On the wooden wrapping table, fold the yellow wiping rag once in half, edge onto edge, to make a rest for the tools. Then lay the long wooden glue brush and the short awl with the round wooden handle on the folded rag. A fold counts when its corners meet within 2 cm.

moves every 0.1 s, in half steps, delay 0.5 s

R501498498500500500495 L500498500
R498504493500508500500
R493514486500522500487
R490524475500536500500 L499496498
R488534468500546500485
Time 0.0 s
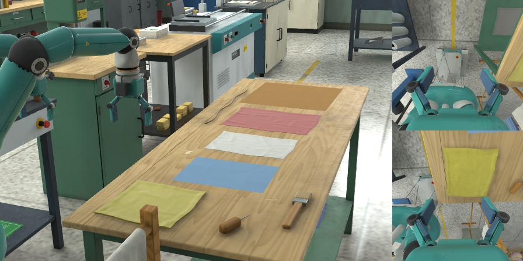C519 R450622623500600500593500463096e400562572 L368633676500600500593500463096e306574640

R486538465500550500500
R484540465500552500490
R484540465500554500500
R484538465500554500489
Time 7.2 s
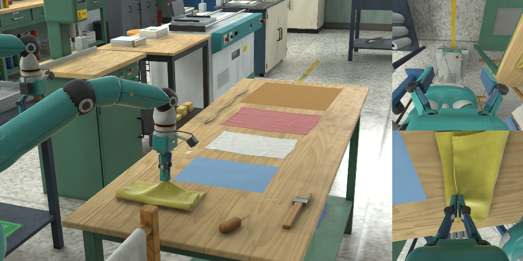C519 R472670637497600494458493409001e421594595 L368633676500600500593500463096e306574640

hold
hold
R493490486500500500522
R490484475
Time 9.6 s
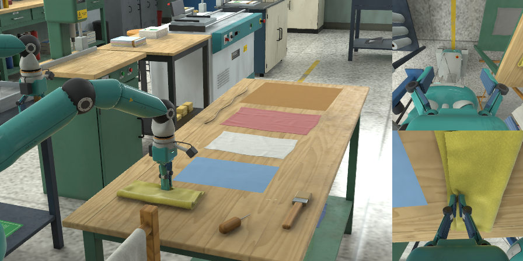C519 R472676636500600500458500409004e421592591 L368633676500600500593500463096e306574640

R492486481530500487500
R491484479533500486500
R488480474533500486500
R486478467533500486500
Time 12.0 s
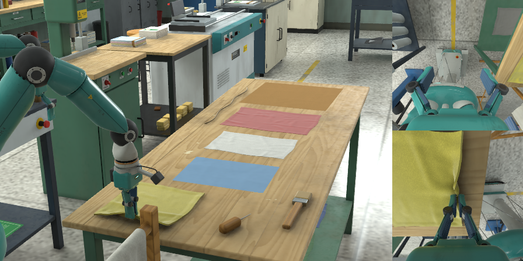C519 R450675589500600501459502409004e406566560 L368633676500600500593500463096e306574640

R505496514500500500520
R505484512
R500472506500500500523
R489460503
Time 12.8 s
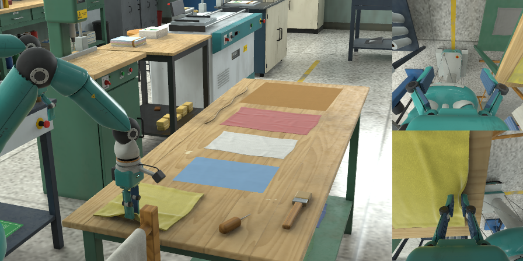C519 R450672591500600500459500409029e406566561 L368633676500600500593500463096e306574640

R466476504
R481488501
hold
hold
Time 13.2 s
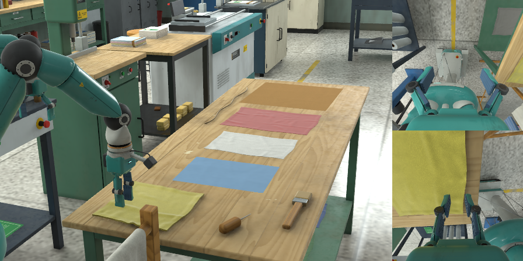C519 R443662592500600500459500409032e397560558 L368633676500600500593500463096e306574640

hold
R513512491
R526526480
R539540471
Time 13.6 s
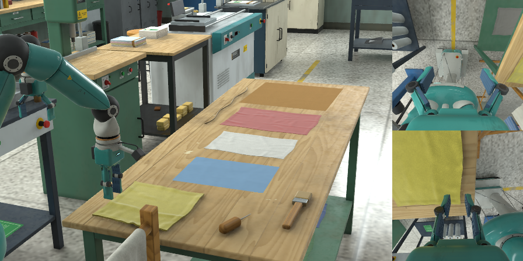C519 R438659593500600500459500409032e393558556 L368633676500600500593500463096e306574640

R542546467
R534544474
R523538481
R511532490
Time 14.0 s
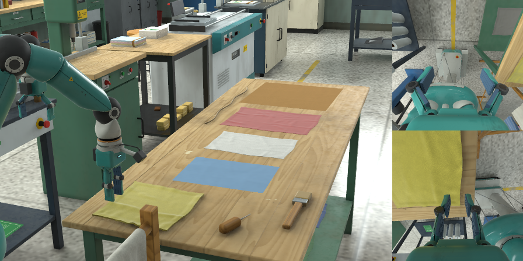C519 R441663591500600500459500409032e396559557 L368633676500600500593500463096e306574640

R503528497
R498520499
R498512499
R498506499
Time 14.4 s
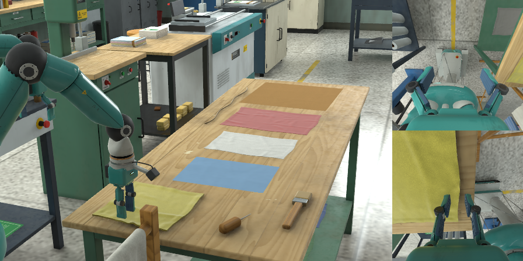C519 R448673585500600500459500409032e404564559 L368633676500600500593500463096e306574640

R498506499500500500490
R499506502498500501500
R500506506498500501480
R502506507
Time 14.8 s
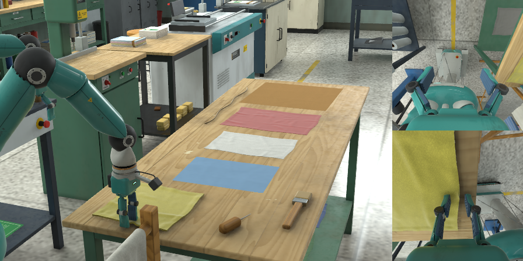C519 R449677585500600501459501409032e406566560 L368633676500600500593500463096e306574640

R500506506498500501493
R502506507499500502494
R502506507
hold
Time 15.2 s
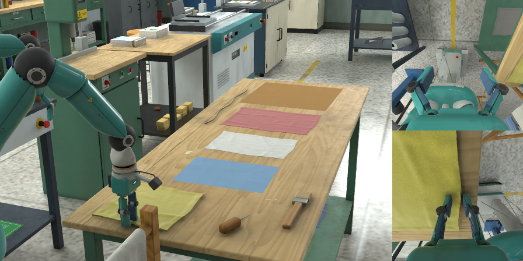C519 R449677587501600501459501409015e406566560 L368633676500600500593500463096e306574640

hold
R500504500
hold
hold
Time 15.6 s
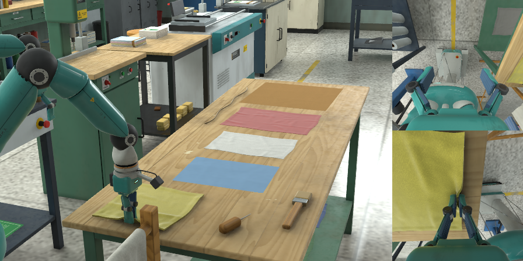C519 R450677588500600501459501409005e407567561 L368633675500600500593500463096e306574640

R501498504491500504500
R503494511481500508500
R506488516472500511500
R508482519467500514500
R509478521467500516500
R510478523465500516500
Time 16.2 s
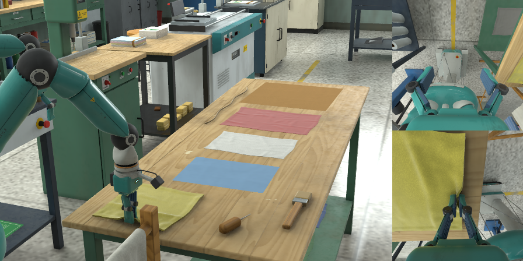C519 R450677588500600500459500409005e408567562 L368633675500600500593500463096e306574640

R513478528465500514500
R514480533467500514500
R518478542474500512500
R522478551484500506500
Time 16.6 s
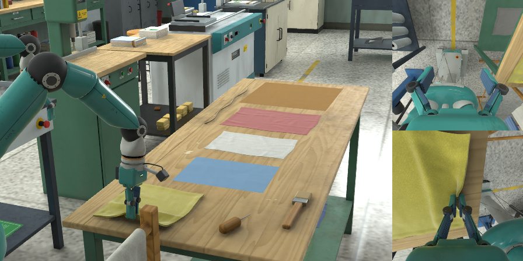C519 R451674592490597479460477411004e413573571 L368633676500600500593500463096e306574640

R526480558
R528482565502500499500
R531486572509500496500
R533494573516500494500
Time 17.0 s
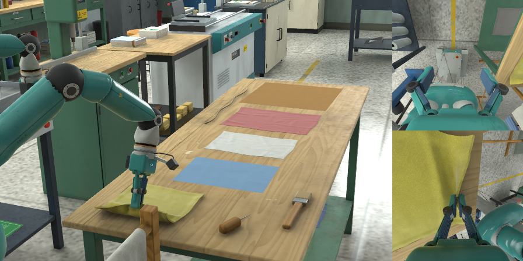C519 R454670598480588456464452420004e419584584 L368633676500600500593500463096e306574640

R533502573523500490500
R531508570528500487500
R528514565526500488500
R526520558521500489500
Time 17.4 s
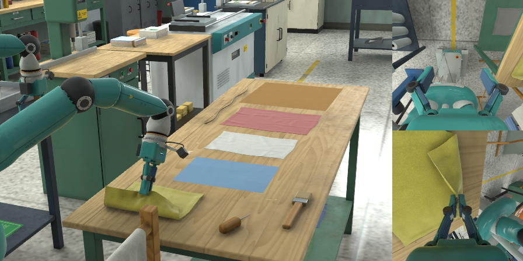C519 R460666612479586454464450421004e421594594 L368633676500600500593500463096e306574640

R523524547517500492500
R519524538512498495500
R513520528509500496500
R508514519507500498500
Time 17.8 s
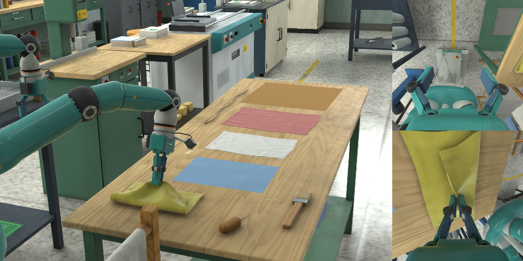C519 R467667627486594469461466415004e422601600 L368633676500600500593500463096e306574640

R504504507
hold
R500498500
hold
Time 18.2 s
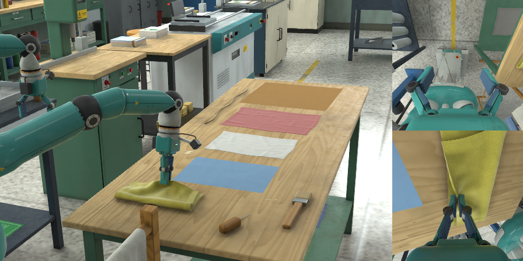C519 R472673637490597479460477411004e423609604 L368633676500600500593500463096e306574640

R500498500500500500511
hold
hold
hold
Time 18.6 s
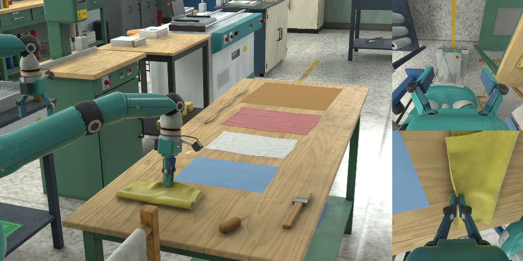C519 R473674639491598481460479411004e423611604 L368633676500600500593500463096e306574640

R499494498501500498500
R500482500505500497500
R501466502509500496507
R503444505514500495500
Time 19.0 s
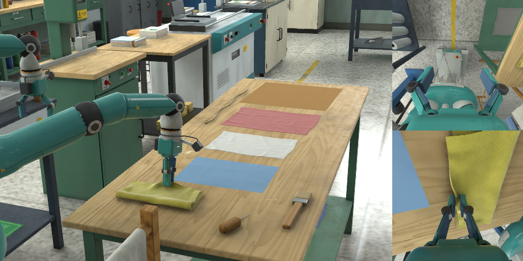C519 R473674639491598481460479411015e423611605 L368633676500600500593500463096e306574640

R507430504519502492511
R516432494525508490500
R525444482532518490508
R542466467535532495500
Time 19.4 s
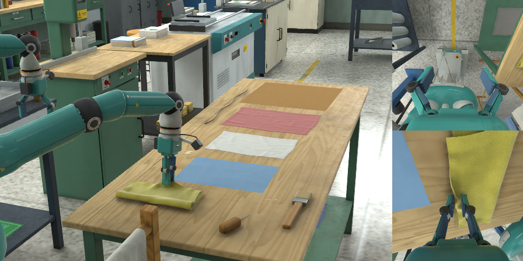C519 R473671639493598484459482410021e422606603 L368633676500600500593500463096e306574640

R553488456533542500504
R561500450532546502500
R563504448533548500505
R564502446533548500500
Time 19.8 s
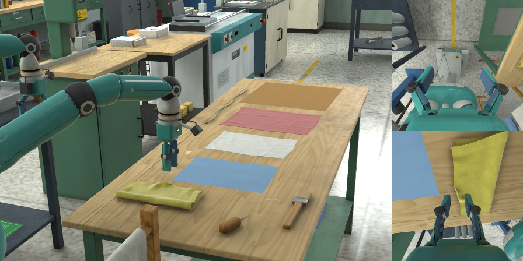C519 R476658639500600502453502412036e421592593 L368633676500600500593500463096e306574640

R564502446532548502504
R564504446531546502500
R562506446531546500504
R562504446533548500500
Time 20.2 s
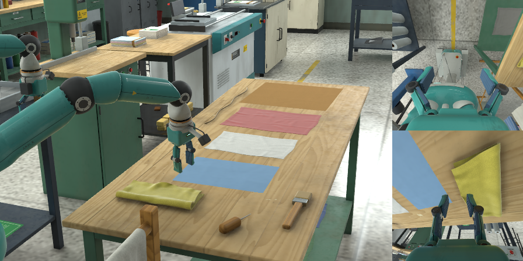C519 R489657628504596526426521436045e424589580 L368633676500600500593500463096e306574640

R564502446533548500504
R564504446531548500500
R564504446531546500504
R564504446531546500500
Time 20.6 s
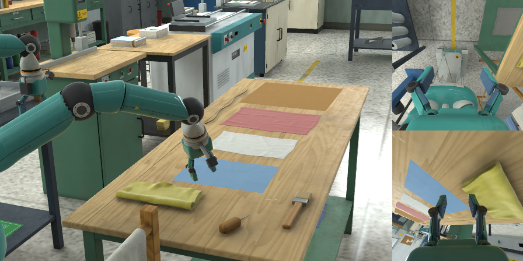C519 R503659617516588545409531472053e427590569 L368633676500600500593500463096e306574640

R564502446533548500504
R564504446533548500500
R564502444531548500504
R564504444531548500500
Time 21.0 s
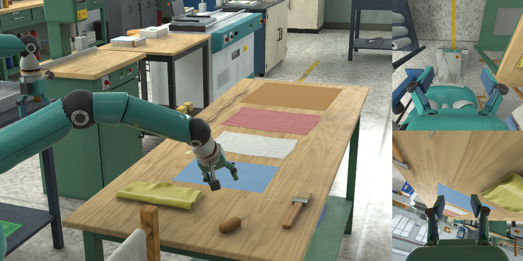C519 R517660605534576556406532514062e429593561 L368633676500600500593500463096e306574640

R564502444531546500504
R564504446533546500500
R561504448531546500500
R548502457525538500500
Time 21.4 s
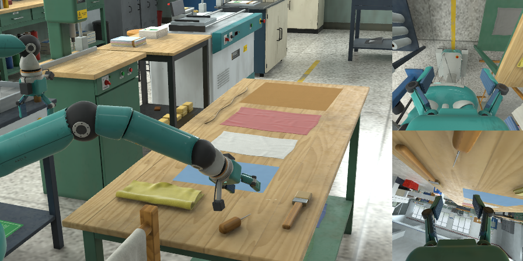C519 R531661593554562556418523553070e432599556 L368633676500600500593500463096e306574640

R535498470516526500500
R518496486508512500500
R505498497502504499503
hold
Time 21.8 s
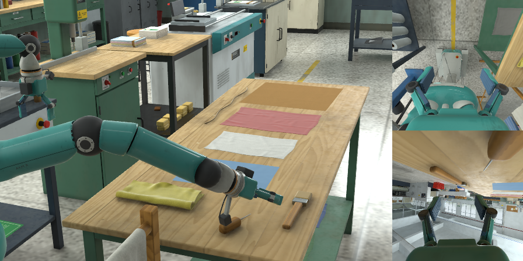C519 R544663581572550547442507581074e435608553 L368633675500600500593500463096e306574640

hold
hold
hold
R506510502500502500500
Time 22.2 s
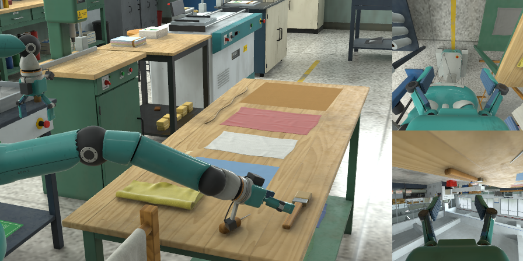C519 R549663577578547542452500588074e436611553 L368633676500600500593500463096e306574640

R514526504500502500497
R517540505500504500500
R518542503500504500496
R514536502
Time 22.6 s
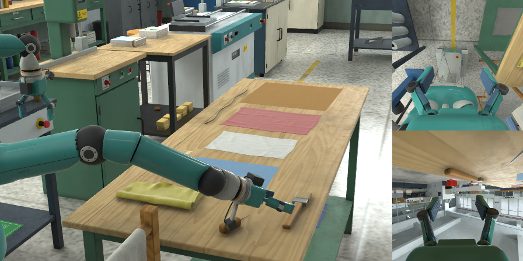C519 R549663577578547542453500588077e436611553 L368633676500600500593500463096e306574640

R510530501500502500500
R508520502
R503512503500500500479
R501504502
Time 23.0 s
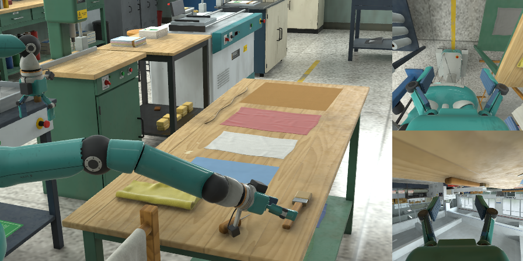C519 R552671578579547540455500589073e438621555 L368633676500600500593500463096e306574640

R499500504500500500473
R496498507
R493498511500500500488
R493498513
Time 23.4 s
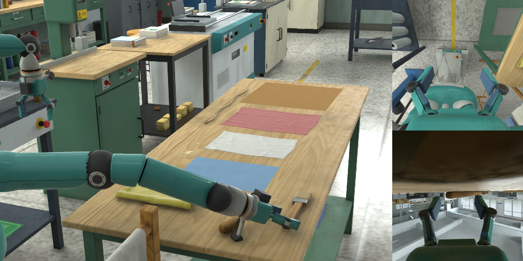C519 R554676579579547540455500589068e439629556 L368633676500600500593500463096e306574640

R492498514500500500490
R493498513500500500489
R493498511500500500490
R496498507500500500485
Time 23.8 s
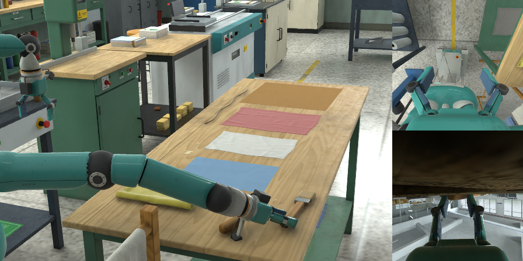C519 R553676580579547540455500589038e439627556 L368633676500600500593500463096e306574640

R497498503
hold
hold
R500498500
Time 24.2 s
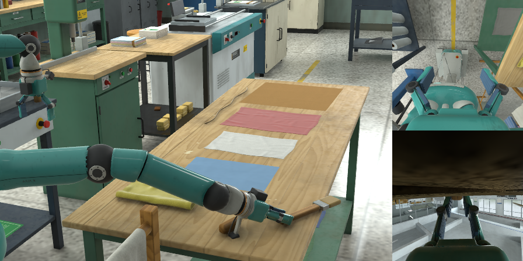C519 R552677583579547540455500589022e438624557 L368633676500600500593500463096e306574640

hold
hold
R491484504
R479470509
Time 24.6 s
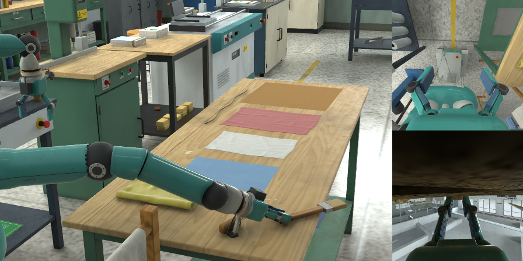C519 R551677583579547540455500589021e438623558 L368633676500600500593500463096e306574640

R460460518
R440464526
R425474532500498500500
R417486534500496500500
R412494537500492500500
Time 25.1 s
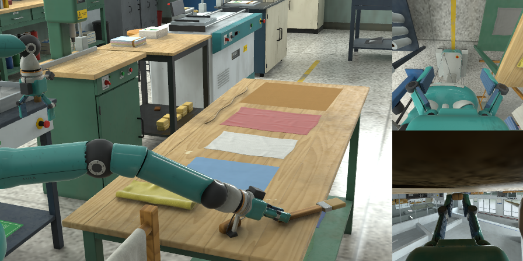C519 R549674584579547539455500589021e437617558 L368633676500600500593500463096e306574640

R414502537500490500500
R420508537500490500500
R429514533500492500500
R444522525
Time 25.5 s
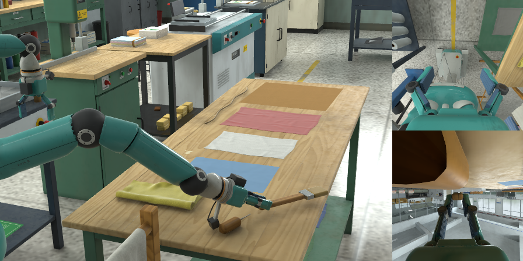C519 R534669591579547540454500589021e432598558 L368633676500600500593500463096e306574640

R458528520
R474524512
R486518505502498501521
hold
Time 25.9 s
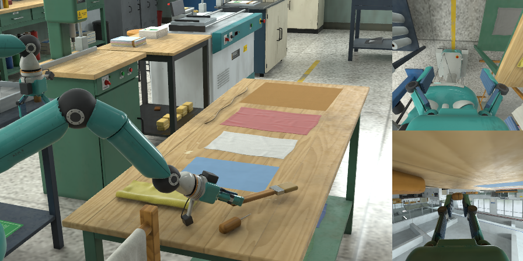C519 R517671599576547545449501586021e427589559 L368633676500600500593500463096e306574640

R498502499500500500500
hold
hold
hold
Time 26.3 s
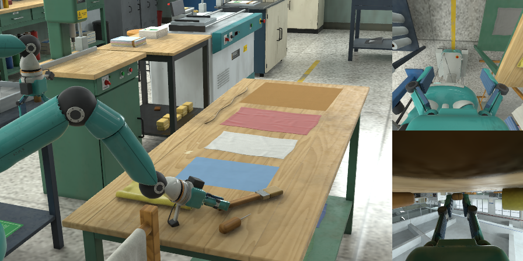C519 R511676602576547546448500586021e427590561 L368633676500600500593500463096e306574640

hold
hold
R500468500
R500440500499498498503
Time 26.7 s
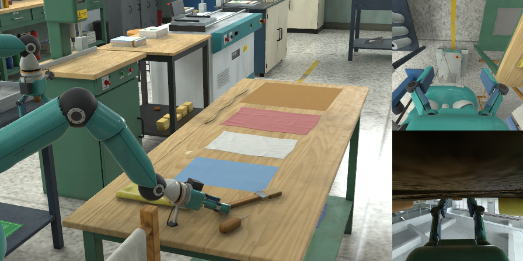C519 R511677602576547546448500586042e427590561 L368633676500600500593500463096e306574640

R500436500488484489503
R503448503476470479503
R507460504465456468500
R507466506456446462500
R507474506450442460500
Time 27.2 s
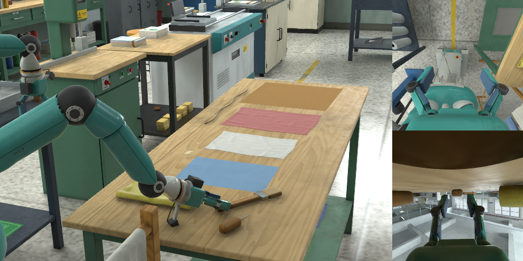C519 R511670602576547546448501585042e425586560 L368633676500600500593500463096e306574640

R507480506447442459500
R507488506447440459500
R507492506445440459500
R505496505443442458500
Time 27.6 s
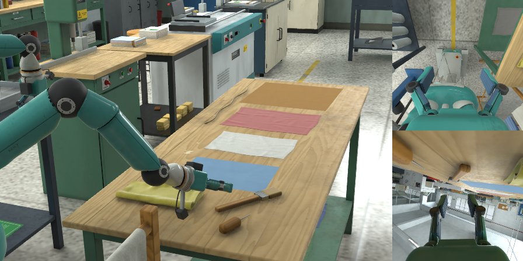C519 R512661603569544557428534561045e423584557 L368633676500600500593500463096e306574640

R505498505443440458500
R505500503442440460500
R507502504440442460500
R507504504438442461500
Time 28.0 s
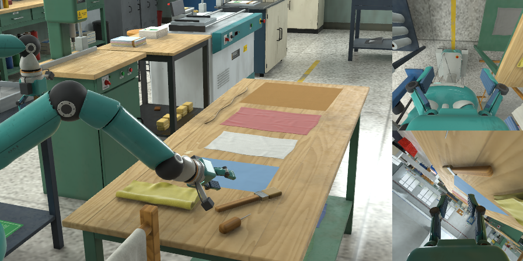C519 R514659604556550566430571506045e424586556 L368633676500600500593500463096e306574640

R506504502438442461500
R506504502437442463500
R508506502435444464500
R510506503434446466500
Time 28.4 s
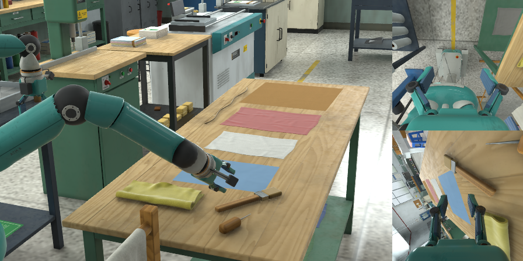C519 R515659606544564563465577447045e426588558 L368633675500600500593500463096e306574640

R508504502438448469500
R506504500448456476500
R504502499461468484500
R502500499478484490500
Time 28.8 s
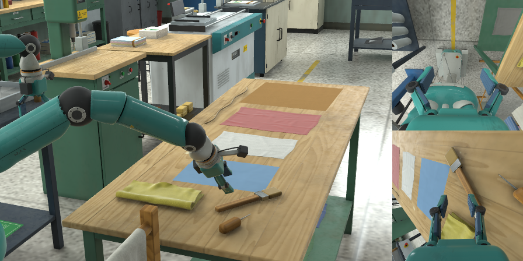C519 R517661606540579546515544412045e427590564 L368633675500600500593500463096e306574640

hold
hold
hold
hold
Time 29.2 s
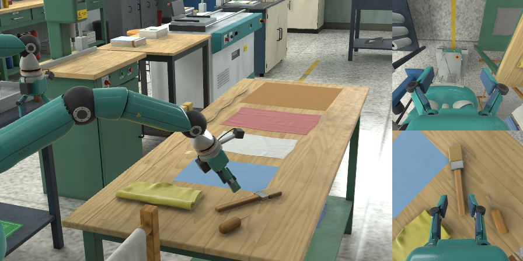C519 R518662606542586527550503413045e428592569 L368633676500600500593500463096e306574640

R511508505
R524520512500502500500
R533534517
R535538517500502500500
R528540513
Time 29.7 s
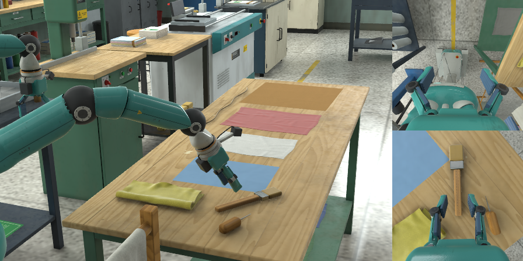C519 R518662607543586525551500414045e427591570 L368633676500600500593500463096e306574640

R518538509
R509528504
R506518502
hold
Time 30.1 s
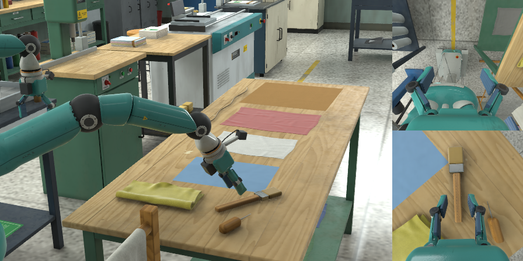C519 R524668609543587525550500414045e432603574 L368633676500600500593500463096e306574640

R500500500
hold
R500498500500500500465
hold
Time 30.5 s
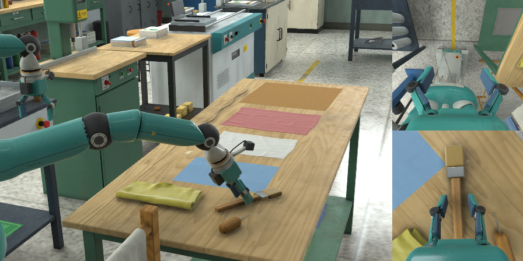C519 R527675611543587525550500413045e435612576 L368633676500600500593500463096e306574640

hold
hold
hold
hold
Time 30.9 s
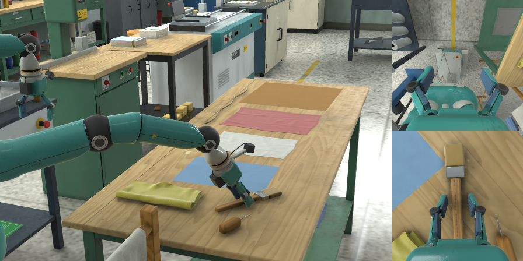C519 R528676611544587525550500413045e435612576 L368633676500600500593500463096e306574640

hold
hold
R498494499
R498486499
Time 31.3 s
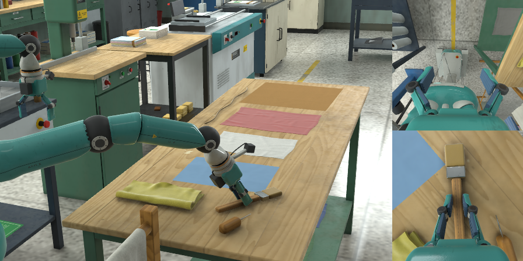C519 R528676611544587525550500413022e435612576 L368633676500600500593500463096e306574640

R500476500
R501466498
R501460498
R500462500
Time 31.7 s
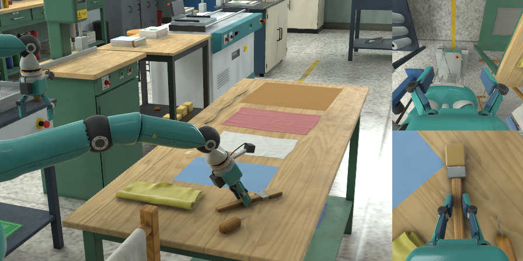C519 R528676611544587525550500413021e435612576 L368633676500600500593500463096e306574640

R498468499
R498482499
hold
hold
